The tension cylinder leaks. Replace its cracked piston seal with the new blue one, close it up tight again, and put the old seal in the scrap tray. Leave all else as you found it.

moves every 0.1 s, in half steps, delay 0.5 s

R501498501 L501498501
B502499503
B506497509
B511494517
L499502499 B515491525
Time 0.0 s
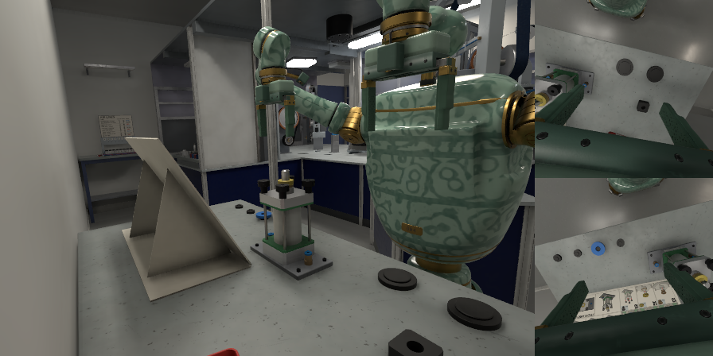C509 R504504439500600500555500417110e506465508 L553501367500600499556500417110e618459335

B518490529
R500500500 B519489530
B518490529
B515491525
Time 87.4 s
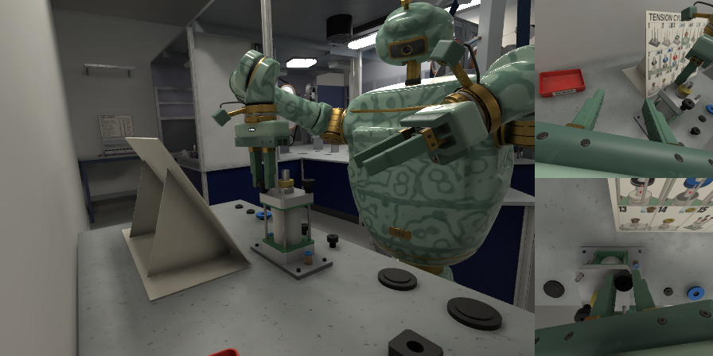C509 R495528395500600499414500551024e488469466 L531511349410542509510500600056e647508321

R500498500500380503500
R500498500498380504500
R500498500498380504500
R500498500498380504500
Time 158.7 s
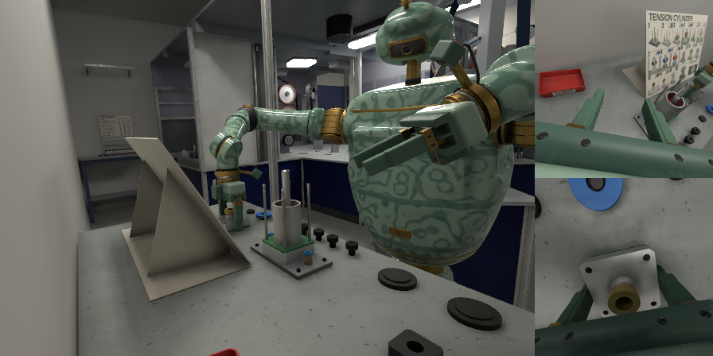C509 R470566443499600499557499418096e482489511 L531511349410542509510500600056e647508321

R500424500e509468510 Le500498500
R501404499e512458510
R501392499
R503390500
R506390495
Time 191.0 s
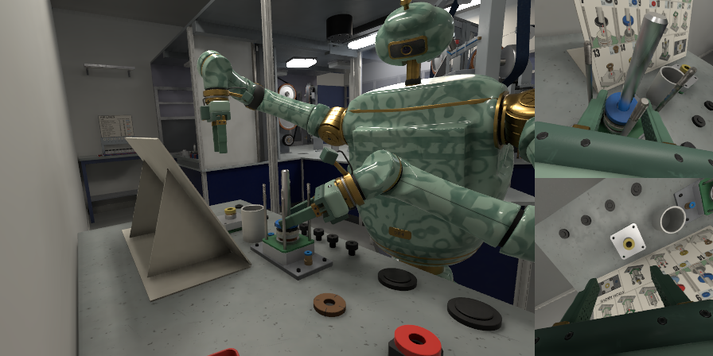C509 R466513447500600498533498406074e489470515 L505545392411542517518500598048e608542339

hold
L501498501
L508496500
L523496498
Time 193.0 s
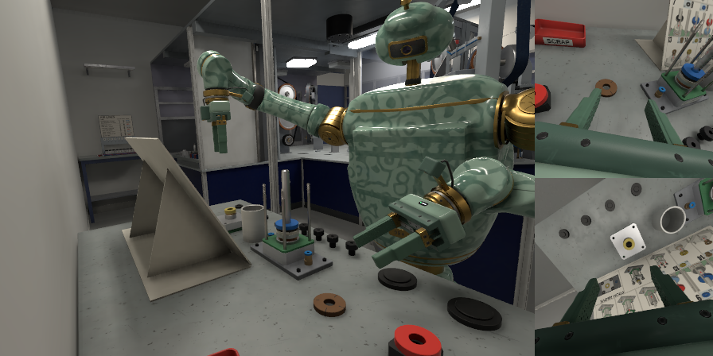C509 R466514447500600498533498406074e489470515 L538549353411543486484499599065e653535330

L516504458500486500500
hold
hold
hold
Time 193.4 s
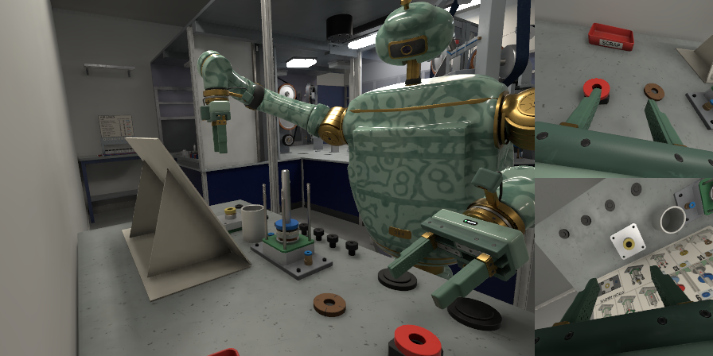C509 R466514447500600498533498406074e489470515 L546551335415543470467500594065e661530330

L500500500
hold
L494502497
L485510492
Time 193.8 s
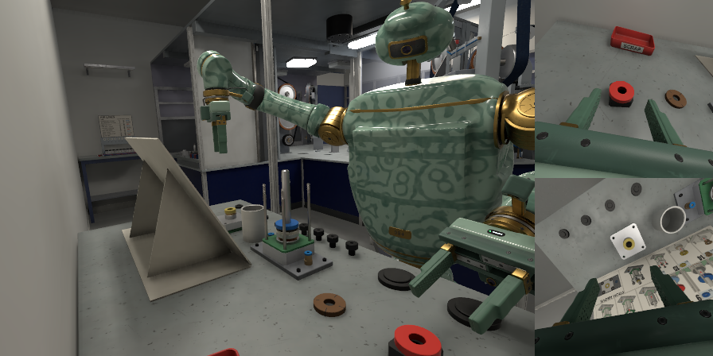C509 R466514447500600498533498406074e489470515 L548551327417543463459499591065e665528331

L475516488
L470520485
L470520485
L474516486
L476510489
L481506491
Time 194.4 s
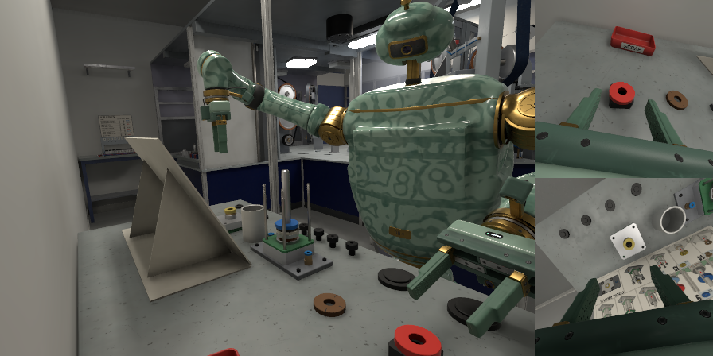C509 R466513447500600498533498406074e489470515 L546553326417543463459500591065e662530330

L486504494
hold
hold
hold
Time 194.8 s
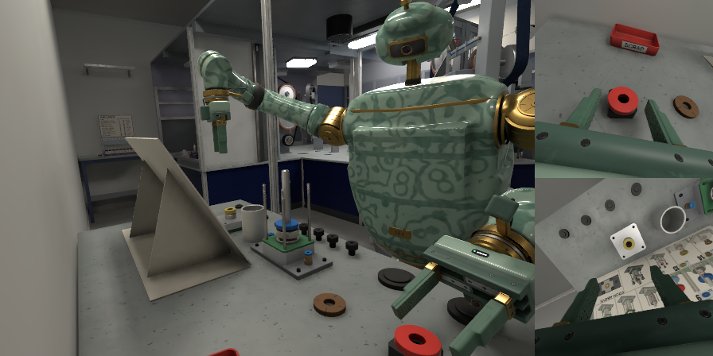C509 R466514447500600498533498406074e489470515 L540557323417543463459500591065e658533330

L501498501500500500460
L501498501500500500460
L500498500500500500460
L500500500500500500490
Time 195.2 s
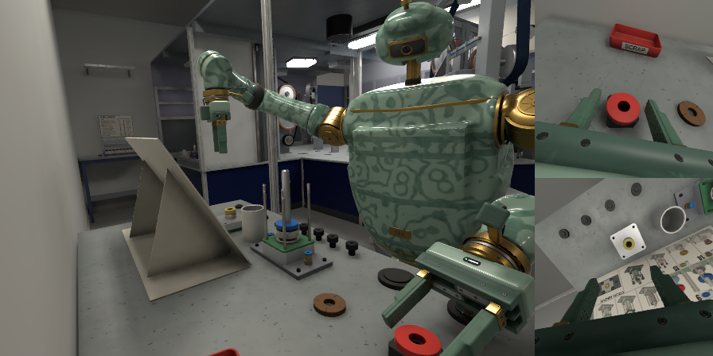C509 R466514447500600498533498406074e489470515 L537558322417543463459500591065e655535330

L500500500500500500490
L501498501499500501490
hold
hold
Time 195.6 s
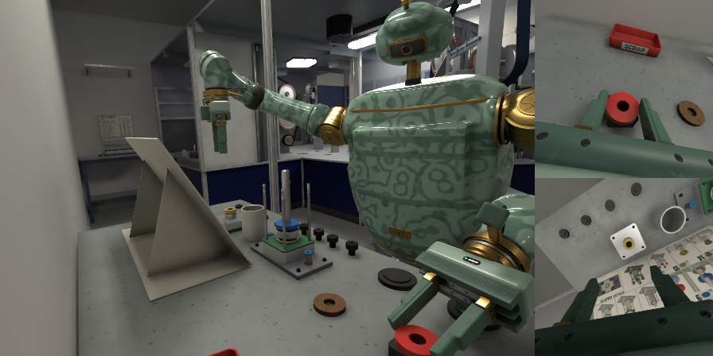C509 R466514447500600498533498406074e489470515 L537558322417543463459500591045e655535330

hold
hold
hold
hold
hold
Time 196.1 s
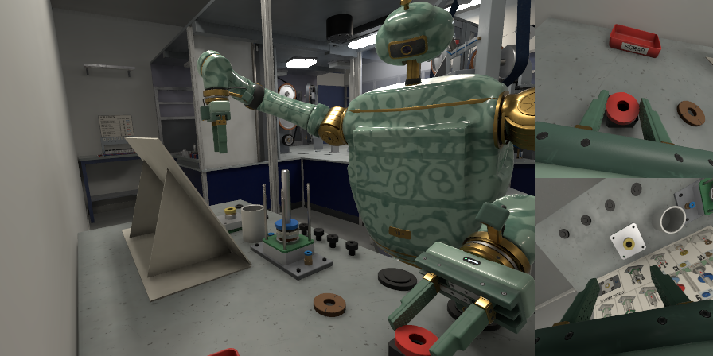C509 R466514447500600498533498406074e489470515 L537558322417542463459500591045e655535330

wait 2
L501482501
L500462503
L497436508
L492418515
L491406522
L489402529501502499500
L486404540501506499500
L482408552500510500500
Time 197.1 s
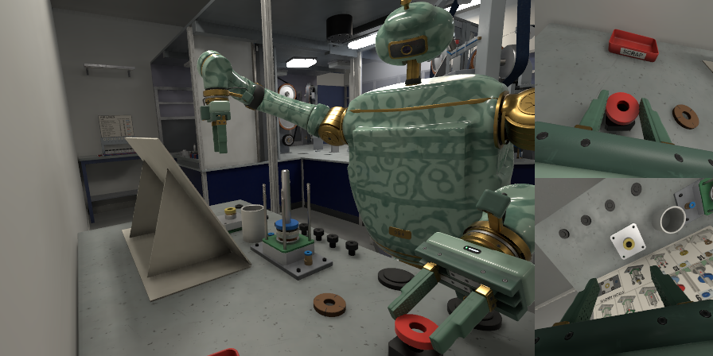C509 R466514447500600498533498406074e489470515 L537550323417542463459500591045e654532329

L479422566500514500500
L477432578500520500500
L473446589500524500500
L475460597500526500500
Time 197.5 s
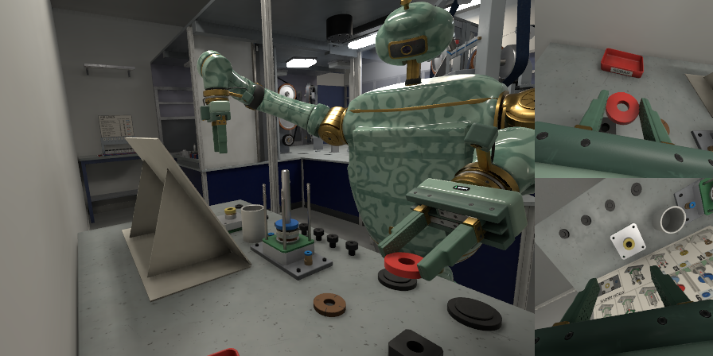C509 R466514447500600498533498406074e489470515 L535533327417543464460500592045e649528326

L474474602500528500500
L473484606501532501500
L474490608501534501500e437510511
L475492609501534501500
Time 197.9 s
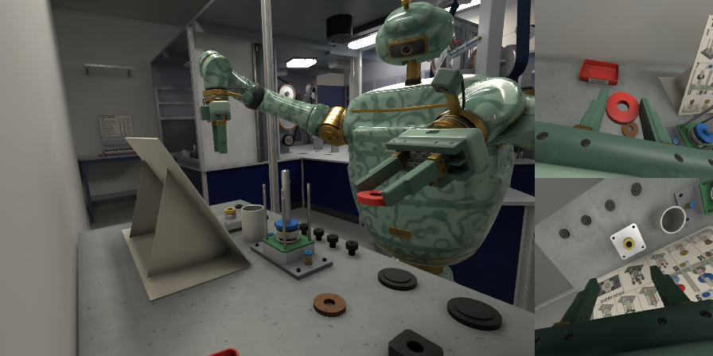C509 R466514447500600498533499406074e489470515 L530517344413543476473500596045e635521323

L476492607500532500500
L477492600500530500500
L484494580501522501500
L489496556501516501500
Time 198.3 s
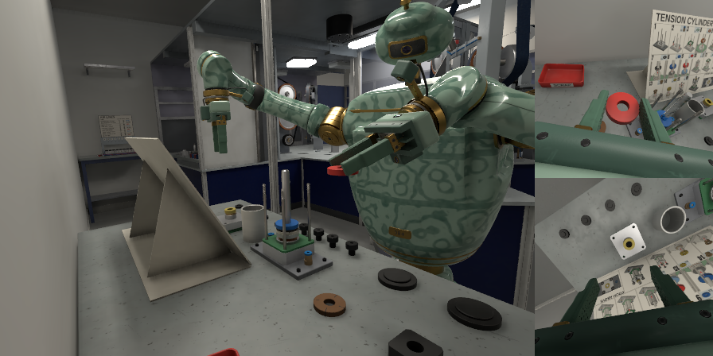C509 R466514447500600498533498406074e489470515 L524513366410543495495500600045e622521324

L494498529
L500498508500504500500
hold
hold
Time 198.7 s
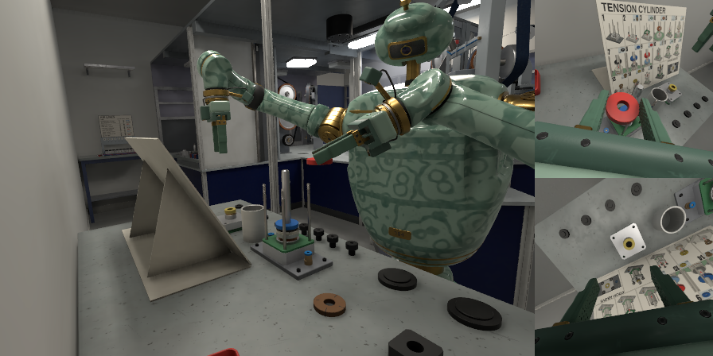C509 R466514447500600498533498406074e489470515 L520512386411543513515500599045e609521328

L480500505
L457502509
L442504510
L439504510
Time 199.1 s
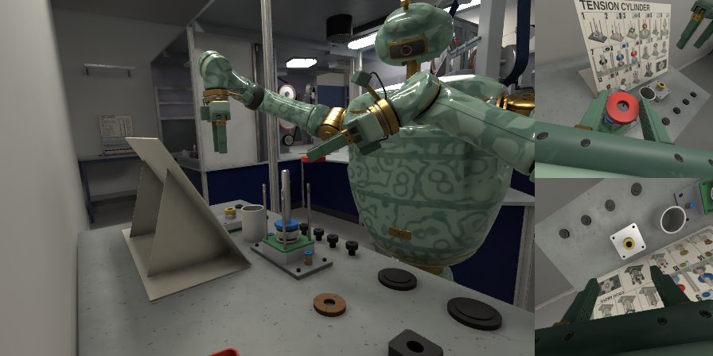C509 R466514447500600498533498406074e489470515 L519511390411543517519500598045e607521328

L456512508e472518523
L478522506
L494524503
L500520500
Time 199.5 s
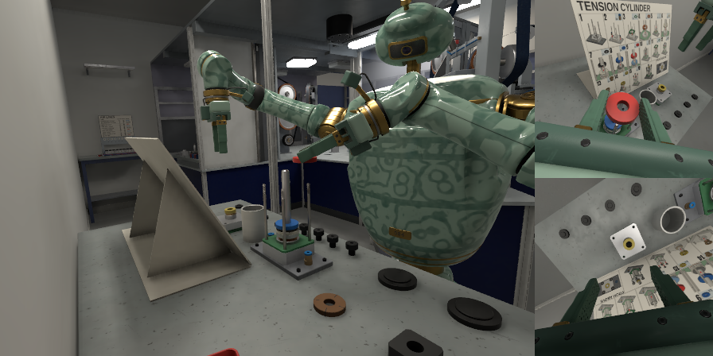C509 R466514447500600498533498406074e489470515 L512512391411543517519499598045e602521331

L501516499
L503514500
hold
hold
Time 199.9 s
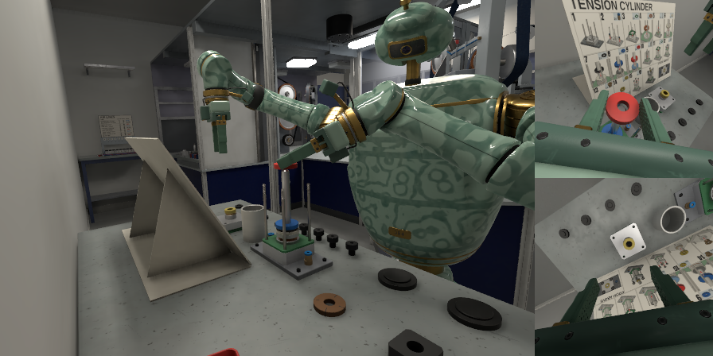C509 R466514447500600498533498406074e489470515 L505516392411543517519500598045e598525335

L500500500
hold
L500502500
L501520501
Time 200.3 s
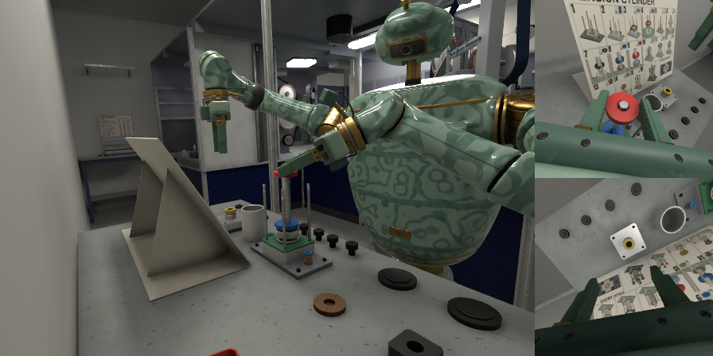C509 R466514447500600498533498406074e489470515 L505519392411543517519500598045e599527335

L501540501
L501558501
L500566500
L500570503
L501566501e523548517
L501550501
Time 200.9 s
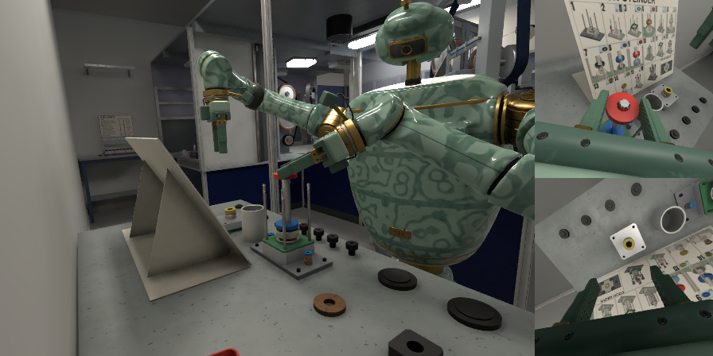C509 R466514447500600498533498406074e489470515 L505520392411543517519500598045e600528335

L501536501
L501524501
L500518500
L500518500
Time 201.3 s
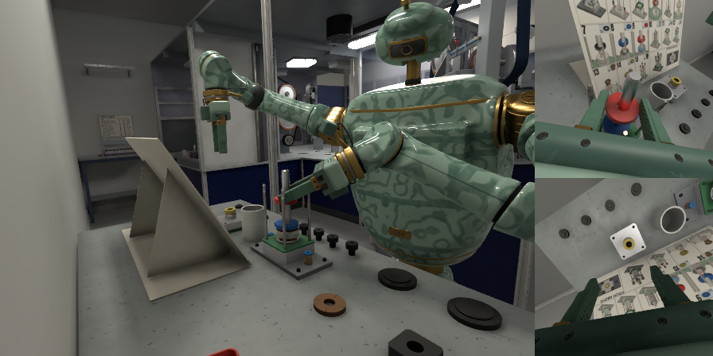C509 R466514447500600498533498406074e489470515 L505534392411543517519499598045e604537337

L500522500
L500524500
L500520500
L500514500
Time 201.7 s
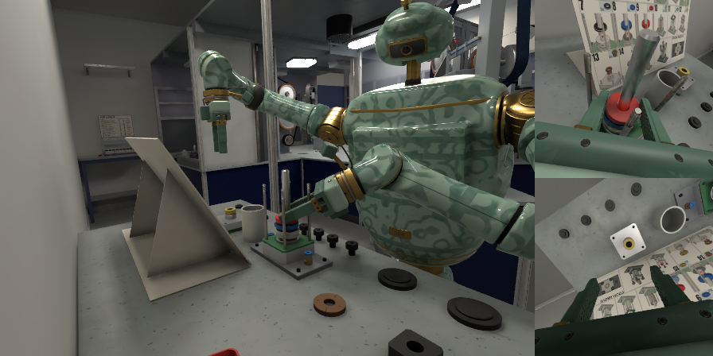C509 R466513447500600498533498406074e489470515 L505543392411542517519500598045e607543339

L500506500
L500496500
L501490501
L501488501
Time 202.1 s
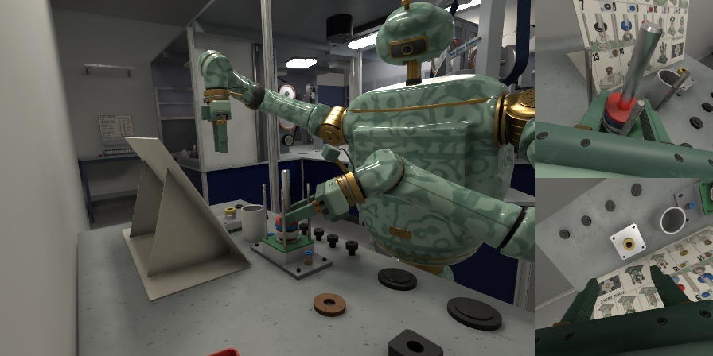C509 R466513447500600498533498406074e489470515 L505543392410540517519500598045e609544339

hold
hold
hold
L500502500
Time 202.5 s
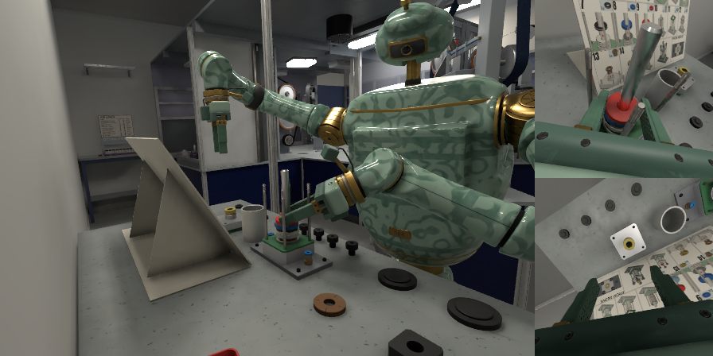C509 R466514447500600498533498406074e489470515 L505543392411543517519499598045e607542339

L501506501500500500512
L501506501
hold
hold
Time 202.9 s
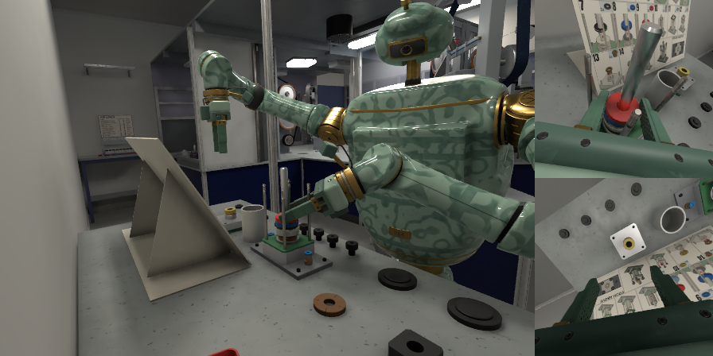C509 R466514447500600498533498406074e489470515 L505542392411543517519500598045e607542339

L504500499
L517498498
L531496496
L554496491
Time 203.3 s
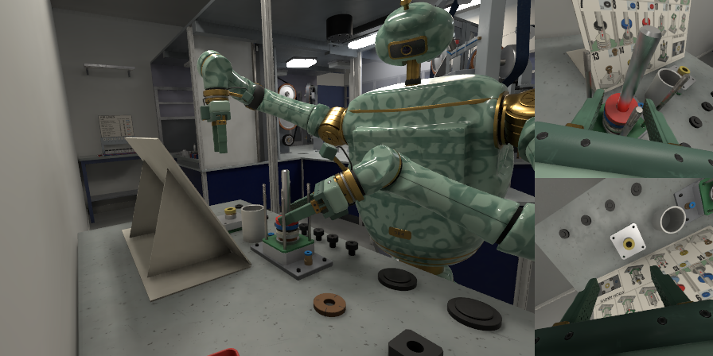C509 R466513447500600498533498406074e489470515 L505543392411543517519500598057e607542339

R503500497 L571498486
R513500485 L580496478e578500475
R527502470 L577492465
R542504451 L556486440500496500500
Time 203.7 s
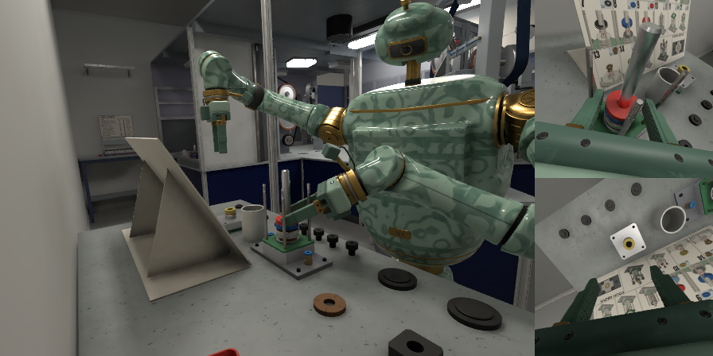C509 R466514447500600498533498406074e489470515 L508543392411543517519500598057e610542338

R554506434 L533478415500494500500
R561510425 L520474403500494500500
R563518423500500500503 L514472397500494500500
R557536432 L513472399500494500500
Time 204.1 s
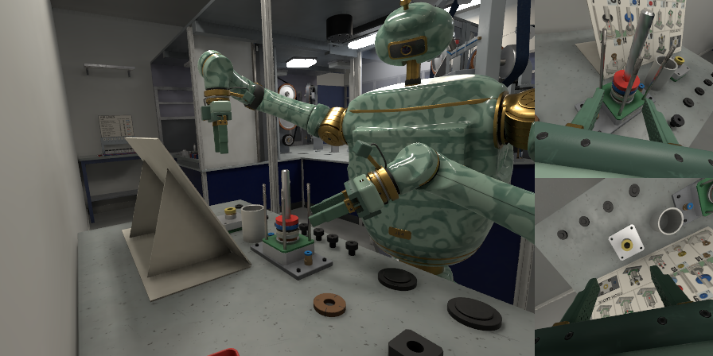C509 R469514444500600498533498406074e488470513 L523542387411543517519500598057e624541333

R548556445 L513474404500494500500
R531574463 L510480425500494500500
R518584481 L507484448
R507572493 L503492473
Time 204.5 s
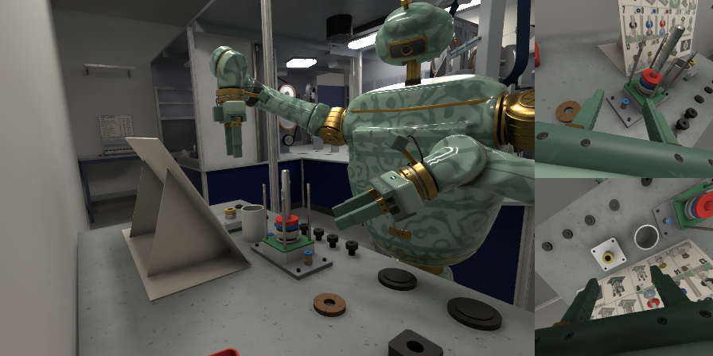C509 R479516431499600499533499406074e487468504 L528538371411543514515500599057e636533327

R501550499
R500524500
hold
R501500501 L501498501
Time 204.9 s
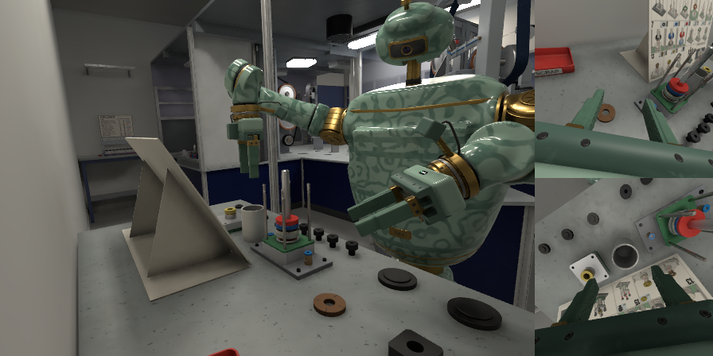C509 R487530420499600499533500406077e483472492 L530533352410543510511500599057e648522324

hold
R501502501
R501512501
R500526503
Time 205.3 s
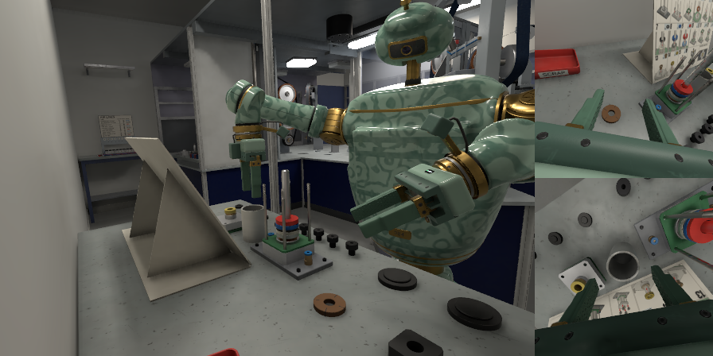C509 R487537420499600499533499406077e482476492 L530533351410543510511500599057e648521324

R500542503
R501550501
R501542501
R501528501
R501514501
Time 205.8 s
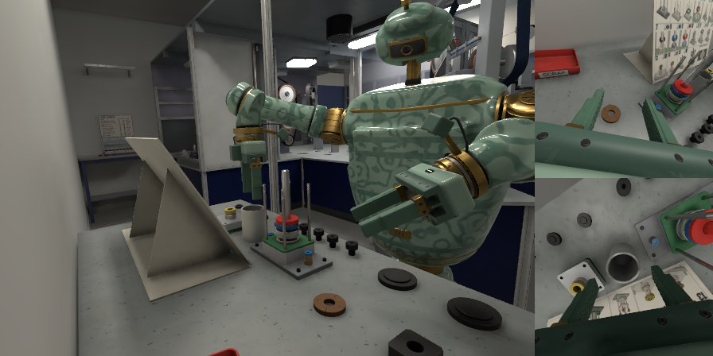C509 R487539420499600499533499406077e481476492 L531532351410543510511500599057e648521324

hold
hold
R500498500500500500460
R500498500500500500460
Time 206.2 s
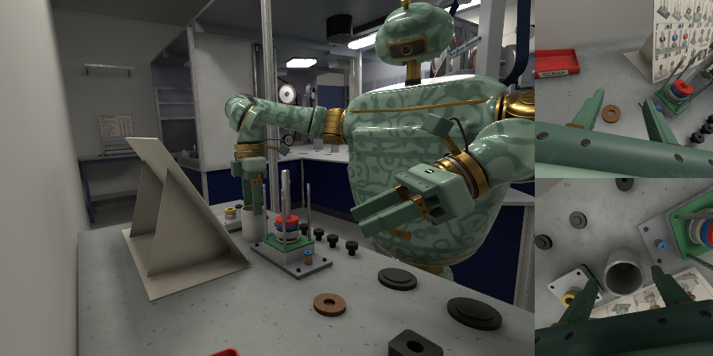C509 R487548420499600499533499406077e480481491 L530532351410543510511500599057e648521324

R501498501500500500460
R501500501500500500490
R501500501500500500490
R500500500500500500490
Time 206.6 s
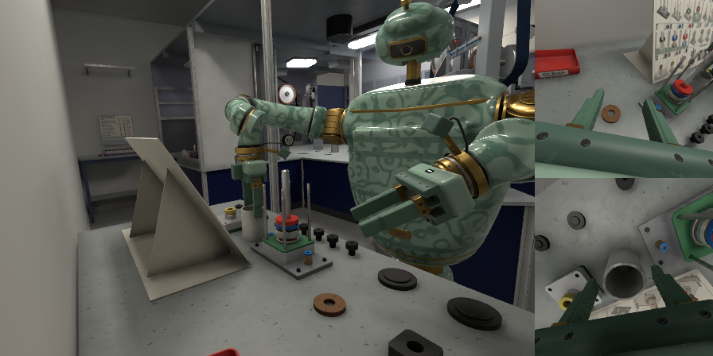C509 R487549420499600499533499406075e480482491 L530532351410543510511500599057e648521324

hold
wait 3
R500482500
R500460500
R501432501
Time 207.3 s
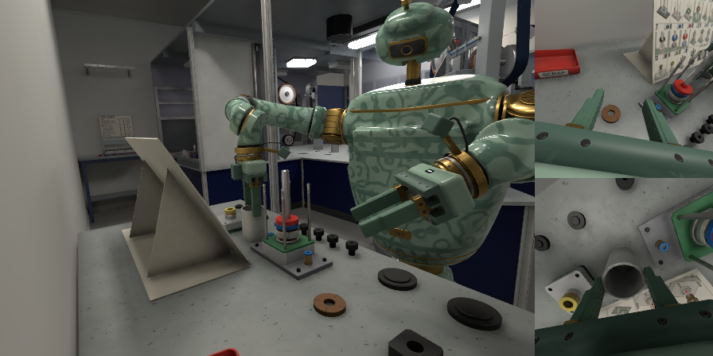C509 R487549420499600499533499406057e480482491 L531532351410543510511500599057e648521324

R501410501
R501396501
R500390500e521444502
R503392500500500500500e524442500
R503390497
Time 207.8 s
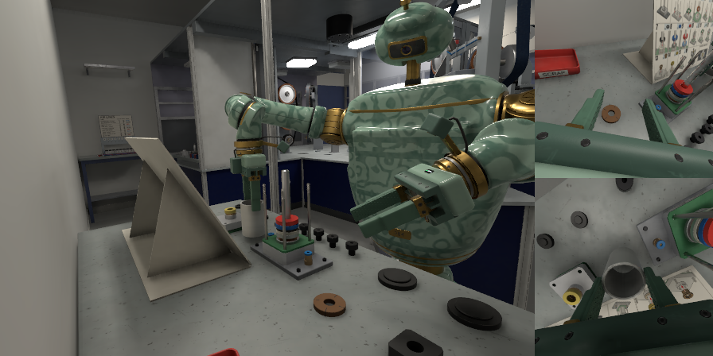C509 R487544420499600499533499406057e480480491 L530533351410543510511500599057e648521324

R509394489
R520400474
R533420450
R548442431
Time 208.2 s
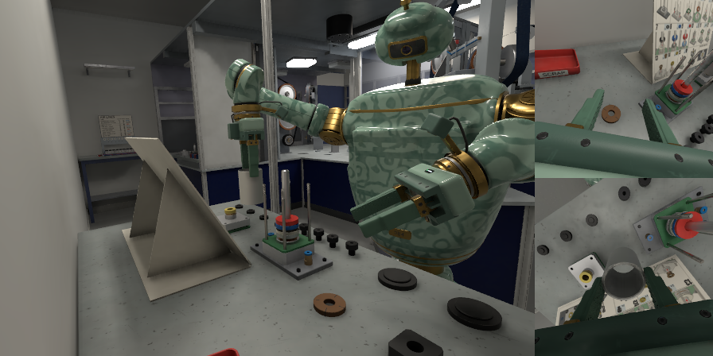C509 R487523420499600499533499406057e484471493 L530532351410543510511500599057e648521324

R556468419
R560488415
R557514418
R550538430
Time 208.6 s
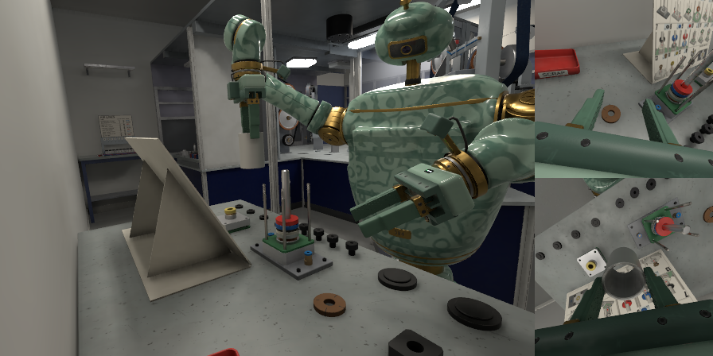C509 R491500415500600499533499406057e491457486 L530532351410543510511500599057e648521324

R530570459
R511594485
R500598500
R500588503
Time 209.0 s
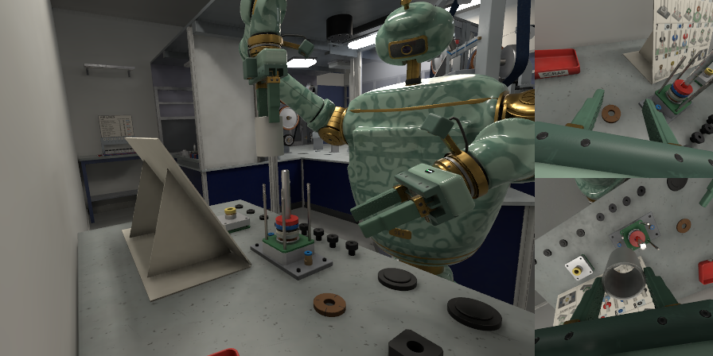C509 R503496398499600499533500406057e496453468 L531532351410543510511500599057e648521324

R501570501
R501550501
R501524501
R500506503
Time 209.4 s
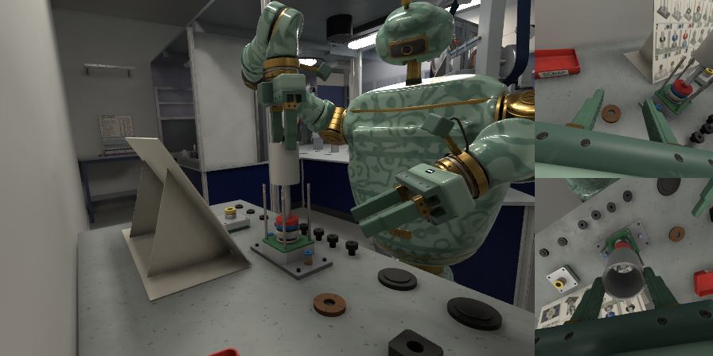C509 R506514392499600499533499406057e493462463 L530533351410543510511500599057e648521324

hold
R501498501
R501500501
R503506500
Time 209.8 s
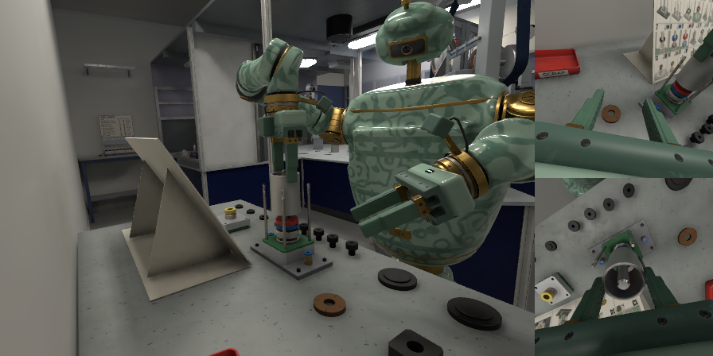C509 R506525392499600499533499406057e490467462 L530532351410543510511500599057e648521324

R501510501501500501500
R501514501
R501516501
R501518501
R501516501
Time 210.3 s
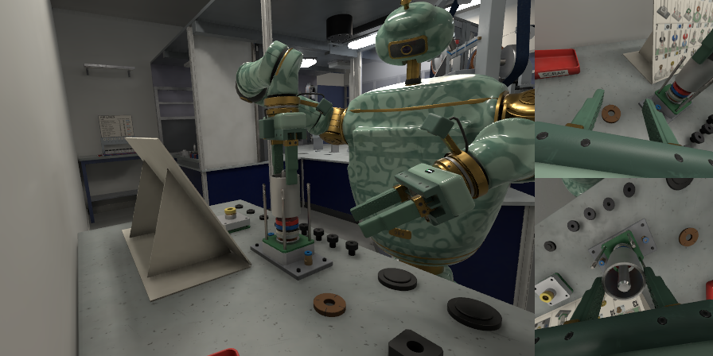C509 R506525392499600499533499406057e489468462 L530532351410543510511500599057e648521324

R501510501
hold
hold
hold
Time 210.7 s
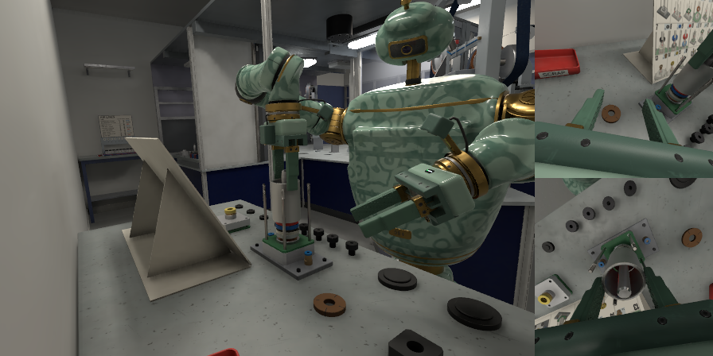C509 R506529392498600499533500406057e489470462 L530532351410543510511500599057e648521324

R501508501
R501518501
R501526501
R500526500
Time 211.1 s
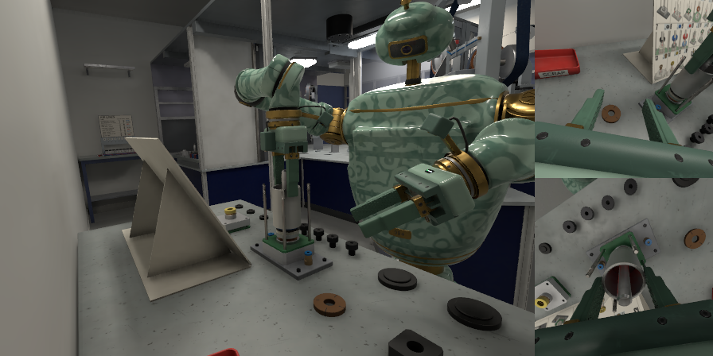C509 R506531392498600499533500406057e489471462 L530532351410543510511500599057e648521324

R501522501
R501518501
R501516501
R500514500
R500508500500502500500
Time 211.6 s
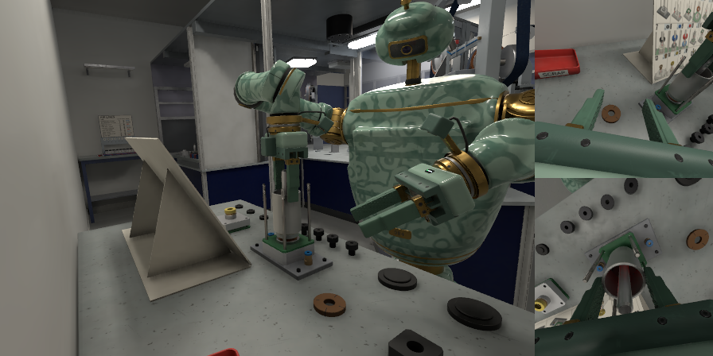C509 R506534392498600499533500406057e488472461 L530532351410543510511500599057e648521324

hold
hold
R500504500500500500514
hold
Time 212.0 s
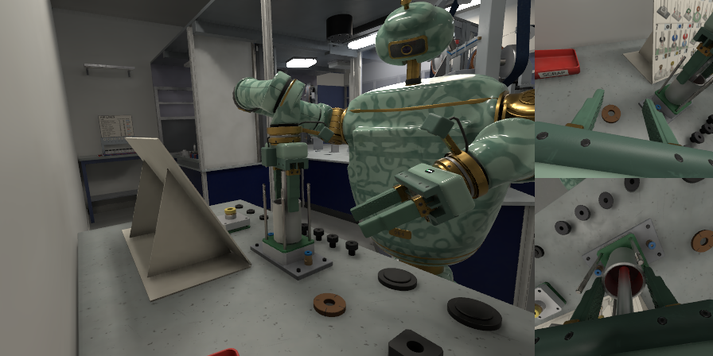C509 R506539392498600499533500406057e487475461 L530532351410543510511500599057e648521324

hold
hold
R501496501
R501478501
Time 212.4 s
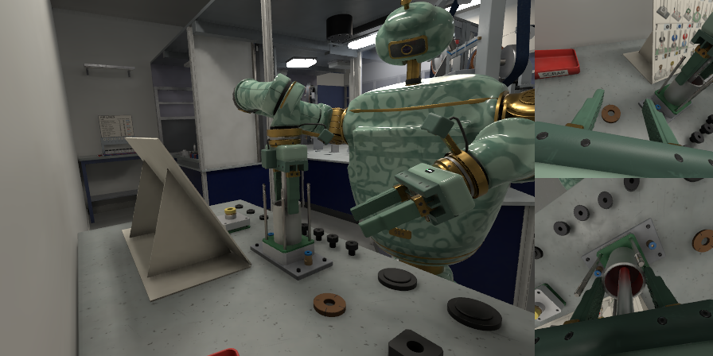C509 R506539392499600499533500405057e487475461 L531532351410543510511500599057e648521324

R501456501
R501428501
R500408503500500500529
R494398508
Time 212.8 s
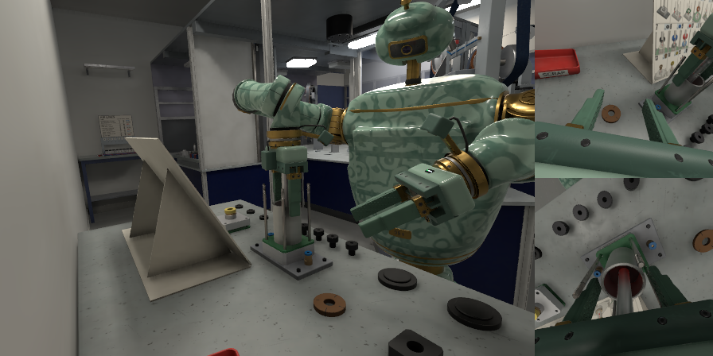C509 R506540392499600499533500405071e487475461 L531532351410543510511500599057e648521324

R486406521
R467440547
R447474573
R437496585
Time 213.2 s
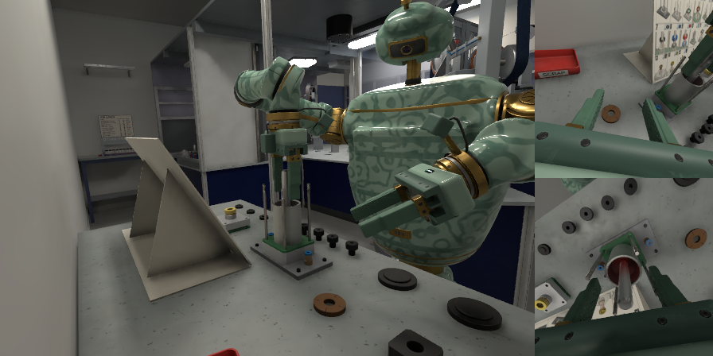C509 R506527392498600499532499405080e489468462 L530532351410543510511500599057e648521324

R435500586
R437502588
R437504588
R438508586501498501500
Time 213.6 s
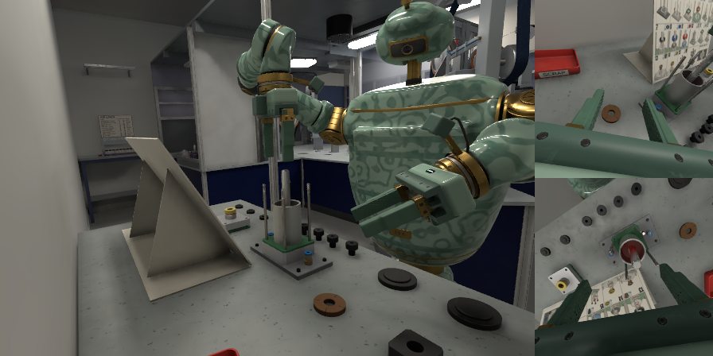C509 R500513401499600499532499405100e489462473 L531532351410543510511500599057e649521324

R438516586
R441532581503494500500
R444548575503490500500
R456570562501484501500
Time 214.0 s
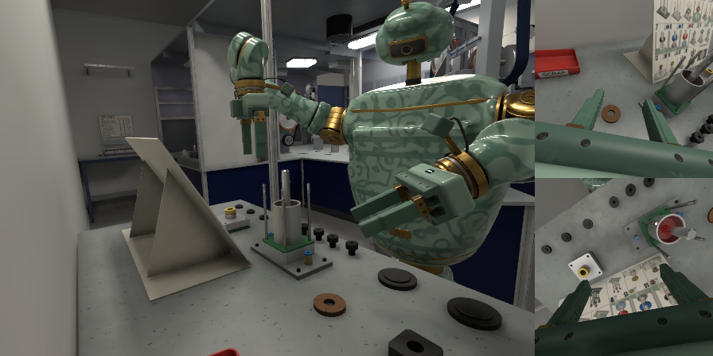C509 R487514419499600498533499405100e486465492 L531532351410543510511500599057e649521324

R467586547501480501500
R482596528501478501500
R491596514501478501500e494530508
R497578506501482501500e494524503
